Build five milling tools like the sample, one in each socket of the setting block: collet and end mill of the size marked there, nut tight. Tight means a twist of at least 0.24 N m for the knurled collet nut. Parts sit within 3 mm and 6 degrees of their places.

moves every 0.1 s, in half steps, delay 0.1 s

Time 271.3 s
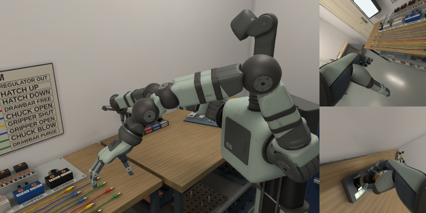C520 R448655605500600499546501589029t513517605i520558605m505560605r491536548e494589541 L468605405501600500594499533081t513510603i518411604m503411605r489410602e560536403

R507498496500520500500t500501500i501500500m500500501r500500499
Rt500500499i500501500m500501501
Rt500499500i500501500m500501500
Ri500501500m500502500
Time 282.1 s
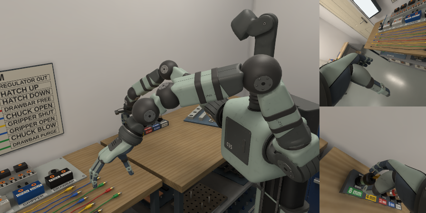C520 R448655604501600500449501586042t513512605i520566605m505566605r492534555e511566557 L468605405501600500594499533081t513510603i518411604m503411605r489410602e560536403

R504498500499382503500
R504498500499382503500
R503498501499382503500
R503498501498384501500t500502500i500498500m501498500
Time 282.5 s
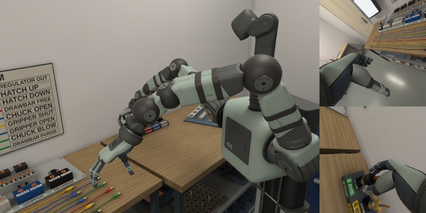C520 R448655604500600500400500509042t513512605i520566605m505566605r492534555e524570570 L468605405501600500594499533081t513510603i518411604m503411605r489410602e560536403

R504498502500402500500t500505500i500495500m501495500
R506498501501424502500t500505500i500495500m500495500
R504498500501440502500t500502500i500495500m500495500
R504496500500454500500t500505499i500499499m500499499
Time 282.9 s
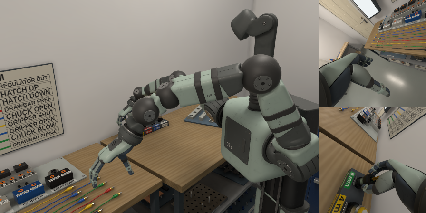C520 R448656604500600501413500451034t513515605i520561605m505561605r492534555e522587575 L468605405501600500594499533081t513510603i518411604m503411605r489410602e560536403

R507496500t501516496i499494498m500495498r500500499
R506496499500508500500t502529491i499488497m499489496r500500497
R503496493500534500500t503534486i498485495m499485494
R503494493500550500500t503531487i498485496r500500498
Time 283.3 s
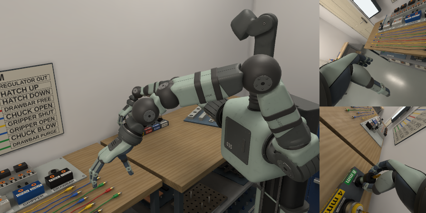C520 R448656605501600501414501448026t513520604i520559604m505559604r492534553e521591576 L468605405501600500594499533081t513510603i518411604m503411605r489410602e560536403

R504494495500560500500t503530489i498485496m500485495r500500498
R503496498500580500500t503527491i498486497m500486496r500500498
R503496498500600500500t503523493i499489498m500489497r500500498
R504496500502612499500t503517496i499493499m500492498r500500498
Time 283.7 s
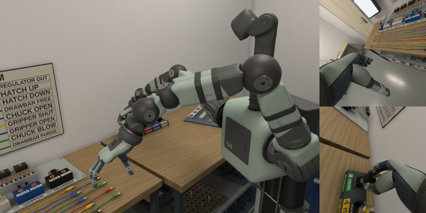C520 R448656605501600500400501496026t512520604i520558605m505559605r492534551e522574572 L468605405501600500594499533081t513510603i518411604m503411605r489410602e560536403

R504496500502616499500t503511498i499495499m501494499r500501498
R503496498502616499500t503507499i499496499m501496499r500501498
R503496498501618497500t502505499i499497499m500497499
R503498498501618497500t502503499i499498499m500498499r500501499
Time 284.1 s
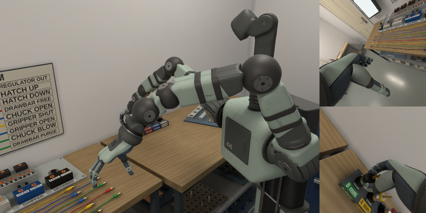C520 R448655605500600500429500571028t513519605i520559605m505560605r492535548e517563561 L468605405501600500594499533081t513510603i518411604m503411605r489410602e560536403

R502498499502618499500t501502499i499499499r500501501
R503498498502608499500m500497499r500500502
R503498498501594497500t501508499i499496500m500496499
R504498500501586497500t502515497i499493499m500493498
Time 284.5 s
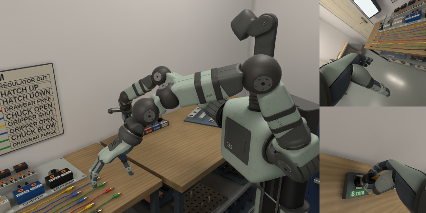C520 R448655605501600500501500600029t513518604i520560605m505560605r492535549e503571549 L468605405501600500594499533081t513510603i518411604m503411605r489410602e560536403

R504500500500580500500t503524493i499489497m500489496r500500499
R504500500501570502500t502520495i499491498m500492497e474630476
R505500497500546500500t501507498i500497499m500497499
R507498496499522498500t501499500i500501500m500501500r500500501
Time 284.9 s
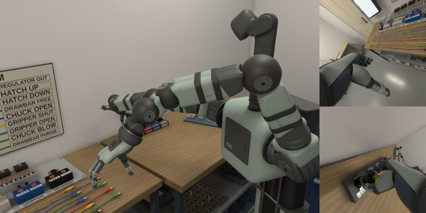C520 R448655605500600500552500585027t512519604i520558605m505558605r492535549e493595541 L468605405501600500594499533081t513510603i518411604m503411605r489410602e560536403

R506498499500508500500t501498500i500502500m500501500
Rm500501500
Rt500499500i499502500m500502500
Rt500497500i499503500m500503500
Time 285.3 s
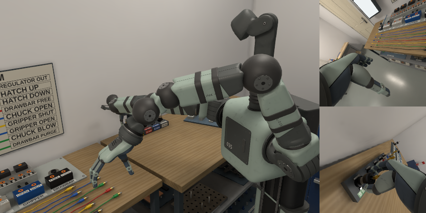C520 R448656605500600500557500582031t513517604i520561605m505560605r492535550e493600541 L468605405501600500594499533081t513510603i518411604m503411605r489410602e560536403

Rt500495500i500505500m500506500r500499501
Rt500496500r500499503
Rt500498500m500503500r500499504
R504498500500490500500r500500504
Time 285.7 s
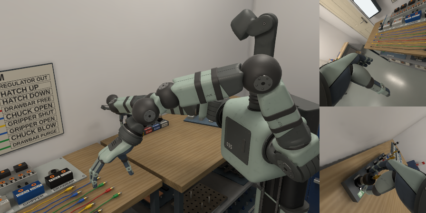C520 R448656605500600499557500582041t513512604i520565605m505566605r492534552e493600541 L468605405501600500594499533081t513510603i518411604m503411605r489410602e560536403

R504498500498466501500
R505496497498442501500
R506494494500424500500r500500501
R504494495502416499500
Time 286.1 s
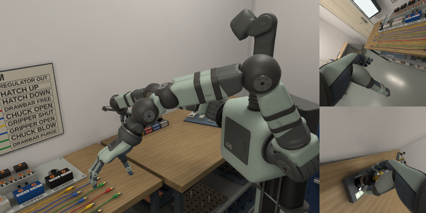C520 R448656605501600498532501595041t513512604i520566605m505566605r492534555e494589542 L468605405501600500594499533081t513510603i518411604m503411605r489410602e560536403

R502496496501408502500e564410554
R501498497499396503500
R502498496499388503500
R502498496499384503500
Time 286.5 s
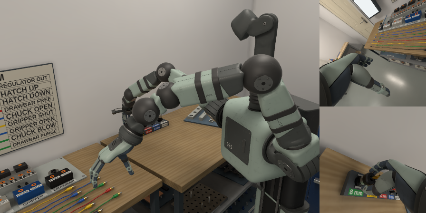C520 R448655605501600499462501593042t513512604i520566605m505566605r492534555e508568554 L468605405501600500594499533081t513510603i518411604m503411605r489410602e560536403

R503498498499382503500
R504498500499380503500
R504498500501382502500
R503498501501382502500
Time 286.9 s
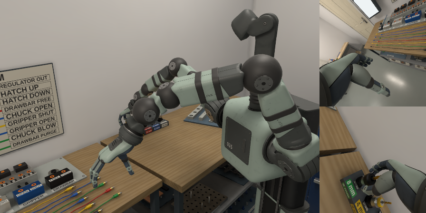C520 R448656604500600500406500533042t513512604i520566605m505566605r492534555e522565567 L468605405501600500594499533081t513510603i518411604m503411605r489410602e560536403

R503498501500390500500t500503500i500497500m500497500
R506498501500410500500t500505500i500495500m500495500
R506498501500428500500t500505500
R504498500500444500500t500499500i500496500m500496500
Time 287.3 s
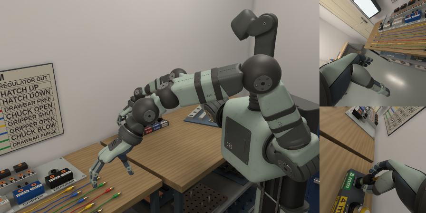C520 R448656604500600501407501463036t513515604i520562605m505563605r492534555e523580574 L468605405501600500594499533081t513510603i518411604m503411605r489410602e560536403

R506498501500460500500t500506499i500499500m500498500
R506496499500488500500t501519496i499493499m500493498r500500498
R505496497500516500500t502531490i499487496m499488495
R503494493498540501500t503532488i499485496m499486495r500500497
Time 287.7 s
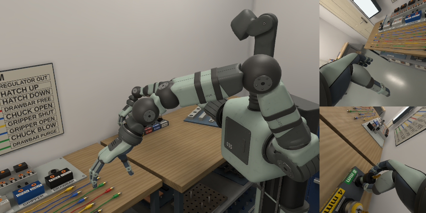C520 R448656605501600501417501445028t513519604i520559605m505560605r492534554e521592576 L468605405501600500594499533081t513510603i518411604m503411605r489410602e560536403

R503494493498554501500t503527490i498487496m499488495
R502494496500566500500t504528490i498485496m500486495r500500498
R502494496502586499500t504524492i498487497m500488496r500500498
R503494498502606499500t504519495i499490498m500491498r500500498e495416458
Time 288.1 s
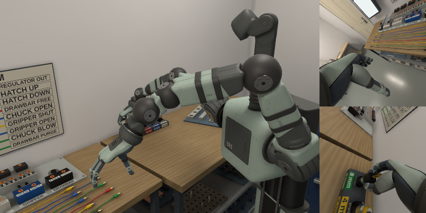C520 R448656605501600500402501482026t512520604i520558605m505559604r492534552e522578573 L468605405501600500594499533081t513510603i518411604m503411605r489410602e560536403

R503494498502616499500t503514497i498493499m500494499r500500498
R503494498502618499500t503509498i499495499m501495499r500500498
R503496498502616499500t503506499i499496499m501497499r500501498
R503496498502616499500t502504499i499497499m500497499
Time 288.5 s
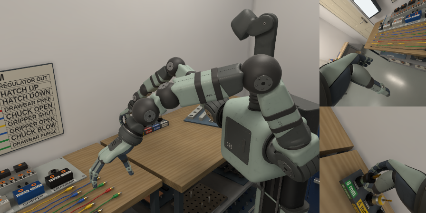C520 R448656605501600500420501560027t513520604i520560606m505560605r492534549e519564564 L468605405501600500594499533081t513510603i518411604m503411605r489410602e560536403

R503496498502618499500t501503499i499498499m500498499
R502496499502616499500i499497499r500500501
R503498498502606499500t501508499i499495499m500496499
R504498500502594499500t502514497i499493498m500494498
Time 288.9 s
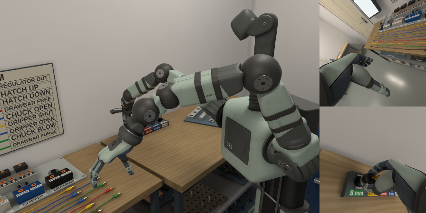C520 R448655605500600499489501599029t513518604i520559605m505559605r492535549e506569552 L468605405501600500594499533081t513510603i518411604m503411605r489410602e560536403

R506500501501584497500t503522494i499489498m500491497r500501499
R506500501500576500500t503521494i499490498e455632457
R505500497500562500500t502514497i499494499m500495499r500500499
R505500497500540500500t501503500i500499500m500499500r500499501
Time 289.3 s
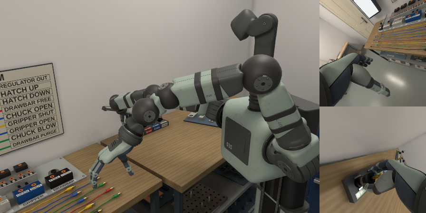C520 R448656605500600499546501589027t512519604i520558605m506558605r492536548e493590542 L468605405501600500594499533081t513510603i518411604m503411605r489410602e560536403

R505500497499520498500t500499500i500501500m500501500
Rt501499500m500501500
Rt501499500i500501500m500501500
R506498499t501499500i500502500m500501500
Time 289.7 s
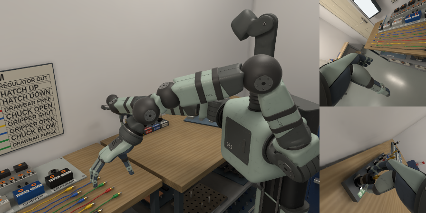C520 R448656605500600499557501582031t512517604i520560605m506560605r492535549e493602542 L468605405501600500594499533081t513510603i518411604m503411605r489410602e560536403

Rt501496500i500504500m500504500
Rt501495500i500505500m500506500r500500502
Rt500497500r500499504
Rr500499505
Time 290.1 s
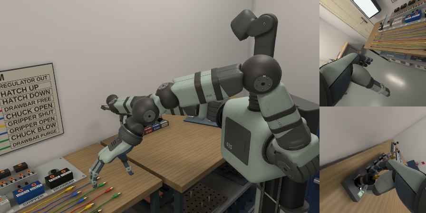C520 R448656605501600499557501582039t513513604i520564605m506565605r492535550e493601542 L468605405501600500594499533081t513510603i518411604m503411605r489410602e560536403

R503498498501484502500i500501500
R502500499501458502500i500501500r500500502e501430494
R504498495500434500500r500500501
R506496494500422500500r500500501
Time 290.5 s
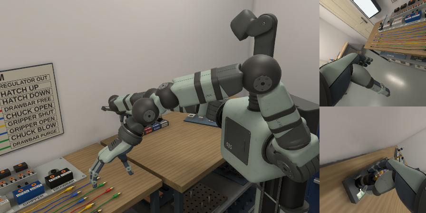C520 R448656605500600499541501591041t513512604i520566605m506566605r492534555e493595541 L468605405501600500594499533081t513510603i518411604m503411605r489410602e560536403

R504494495501418502500
R502496496501408502500
R501498497500394500500
R502500496498386501500
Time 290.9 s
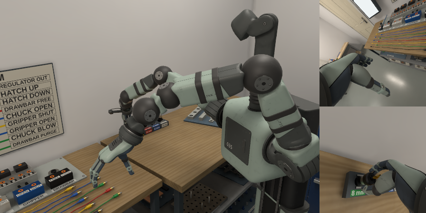C520 R448656604501600500478501598041t512512604i520566605m506566605r492534555e504572552 L468605405501600500594499533081t513510603i518411604m503411605r489410602e560536403

R505498497499384503500
R505498497499382503500
R504498500499382503500
R503498501499382503500
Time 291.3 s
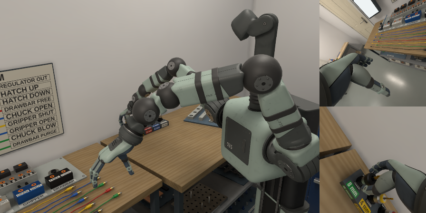C520 R448656604501600500413501549041t512512604i520566605m506566605r492534555e520565565 L468605405501600500594499533081t513510603i518411604m503411605r489410602e560536403

R501498502499382503500e503570538
R504498502500396500500t500504500i500496500m500496500
R508498502502414499500t500505500i500495500m500495500
R507498500500432500500t500505500i500495500m500495500
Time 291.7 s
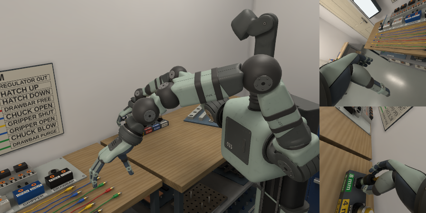C520 R448656604500600501404500473038t513514604i520564605m506564605r492534555e523577573 L468605405501600500594499533081t513510603i518411604m503411605r489410602e560536403

R507498500500448500500t499500500i500498500m500498500
R506496501500462500500t500507499i500498499m500498499r500500499
R504496500500490500500t501517496i499494498m499494498r500500498
R505498497500518500500t502526492i499489497m499490496r500500497
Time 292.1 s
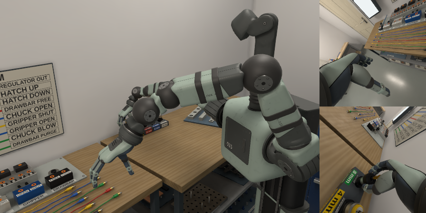C520 R448657605500600501419501442030t513517604i520560605m506560604r492534555e521592575 L468605405501600500594499533081t513510603i518411604m503411605r489410602e560536403

R503496493500540500500t502526491i499488497m499489496
R504494495500554500500t503526491i498486497m500487496r500500498
R504494495500566500500r500500498
R502496496500586500500t504524492i498487497m500488496r500500498
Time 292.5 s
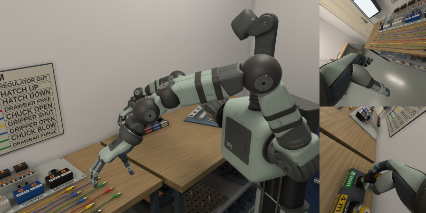C520 R448657604501600501405501469026t512520604i520558605m505559604r492534552e522583574 L468605405501600500594499533081t513510603i518411604m503411605r489410602e560536403

R503496498500606500500t503521494i499490497m500490497r500500498
R504496500502612499500t503515496i499493498m500493498r500500498
R503496498502612499500t503510498i499495499m500496499r500501498
R502496499502614499500t502506499i499497499m500497499r500501498
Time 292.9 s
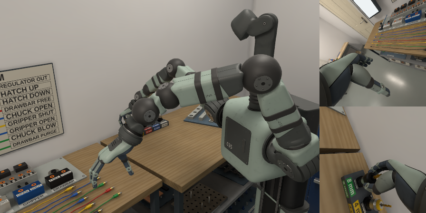C520 R448656605501600500409501541027t512520604i520559605m505559605r492534549e519566565 L468605405501600500594499533081t513510603i518411604m503411605r489410602e560536403

R502496499501614497500t502504500i499498500m500498500
R502496499501614497500r500501499
R502496496502612499500t502510498i499495499m500495499r500501500
R502498496502594499500t503520494i498490497m500490496
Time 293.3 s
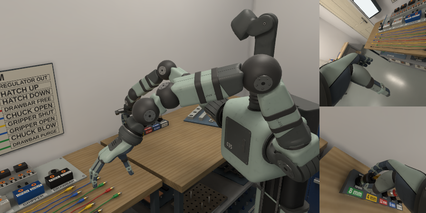C520 R448656605501600499468501595029t513519605i520559605m505560605r492535548e509565554 L468605405501600500594499533081t513510603i518411604m503411605r489410602e560536403

R503498498502570499500t504528490i498485496m500486495
R503498498500544500500
R504496500500528500500t505528490i498484496m500485495r500500499
R506496501499536498500t506528490m499484494
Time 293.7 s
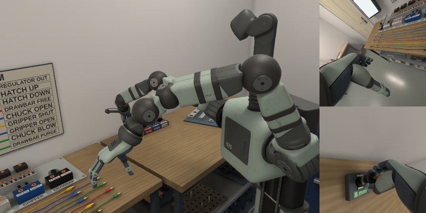C520 R448656605500600500512500599026t510520604i521558605m505559605r492536548e499576546 L468605405501600500594499533081t513510603i518411604m503411605r489410602e560536403

R506498501502552499500i497485495
R506498501500562500500t508529489m499485494r500501500
R506498499500556500500
R507498496500538500500
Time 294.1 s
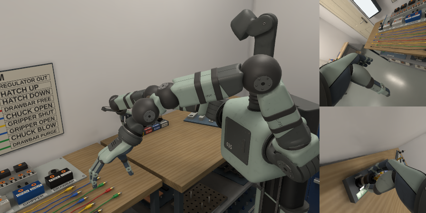C520 R448656605500600499550501587025t507520604i520557605m505559605r492536547e493597541 L468605405501600500594499533081t513510603i518411604m503411605r489410602e560536403

R508496497500520500500t513530489
hold
Rt515530489
hold
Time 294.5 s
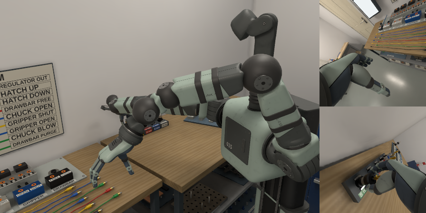C520 R448656605500600499557501582025t506520604i520556605m506559605r492537547e493601542 L468605405501600500594499533081t513510603i518411604m503411605r489410602e560536403

R507496496500502500500t516530489
Rt511520494i498491497m499490496
Rt502505499i500498499m500498499
Rt499500500i499500500m500501500
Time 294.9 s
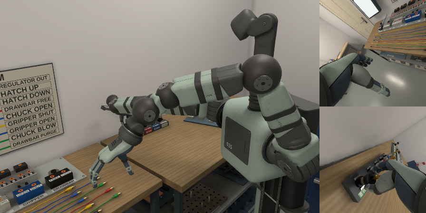C520 R448656605500600499557500582026t507519604i520557605m505559605r492537547e493601542 L468605405501600500594499533081t513510603i518411604m503411605r489410602e560536403

Rt499500500i500501500
Rt500499500m500501500
Ri500501500m500501500
Rt501497500i500503500m500504500
R506498499t504493500i500508500m500507500r500499503
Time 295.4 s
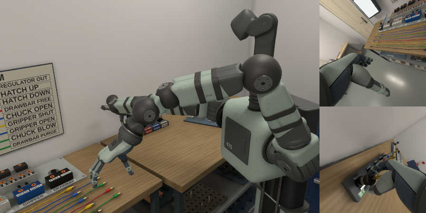C520 R448656605500600499557501582032t506517604i520560605m506562605r492537547e493601542 L468605405501600500594499533081t513510603i518411604m503411605r489410602e560536403

Rt505494500r500498505
Rt505497500i500504500m500502500r500498506
hold
Rt502501500r500499503
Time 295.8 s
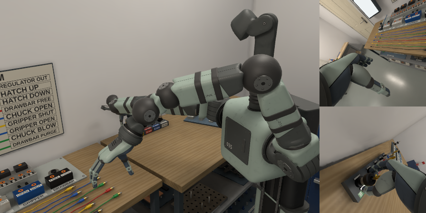C520 R448656605500600499557501582043t511511604i520566605m506567605r492534553e493601542 L468605405501600500594499533081t513510603i518411604m503411605r489410602e560536403

hold
hold
R503498498500484500500r500500501
R503498498500466500500
R504496495500450500500
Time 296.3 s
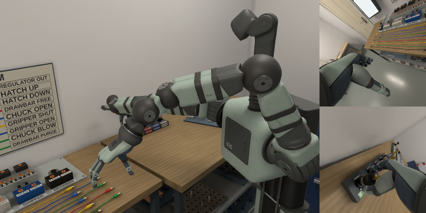C520 R448656605500600499554500584042t512512604i520566605m506567605r492534555e493600542 L468605405501600500594499533081t513510603i518411604m503411605r489410602e560536403

R506496494500442500500
R504496495501444502500
R503496498501454502500t500501500i500499500m500499500
R502498496500472500500t500505500i500495500m500495500
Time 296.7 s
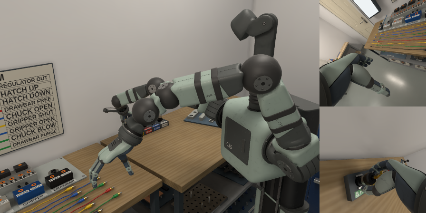C520 R448656605501600499519501598042t512512604i520566605m506567605r492534555e497581546 L468605405501600500594499533081t513510603i518411604m503411605r489410602e560536403

R501498497500490500500
R502498499t500504500i500495500m500495500
Rt500504500i500496500m500495500
Ri500496500m499500500
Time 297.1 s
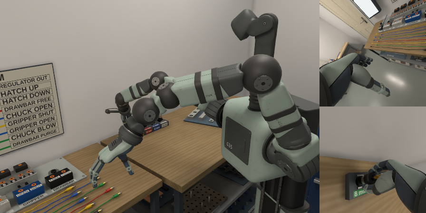C520 R448656604501600499507501600032t512517604i520561605m506562605r492534555e500577549 L468605405501600500594499533081t513510603i518411604m503411605r489410602e560536403

Rt500503500i499496500
Ri499499500m500497499
Rt501513497i499494499m500491498r500500498
Rt502520494i499490497m500488496
R503498498500502500500r500500497
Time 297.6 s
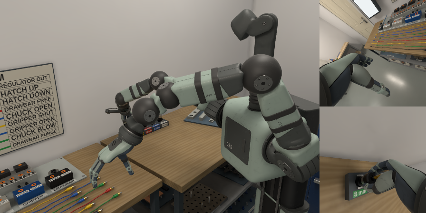C520 R448656605501600499507501600028t513519604i520559605m505561605r492534555e500577549 L468605405501600500594499533081t513510603i518411604m503411605r489410602e560536403

R503496498500518500500t502520494i498489497m500488496
R504496500500536500500t502520494r500500498
R504498500502546499500t502522493i498488497m499487496r500500498
R507498500502548499500t505525491i498488497m499485495r500500498
